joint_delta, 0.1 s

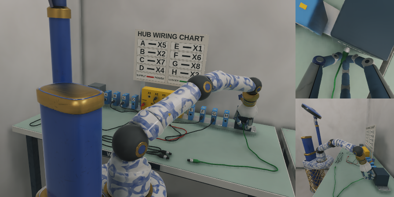R joints 13 61 -21 41 35 62 49, 751 -206 61, 39 7 -92, 15 -99 -2, 7, tips 0 -15 147, 5 9 144, -6 7 144. Torso joints 471. Base. Camera -491 -396 545, 81 50 -31, 54 -84 6

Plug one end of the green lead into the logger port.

R501500500499500500500510t500494499i512503502m488503502 B500500500
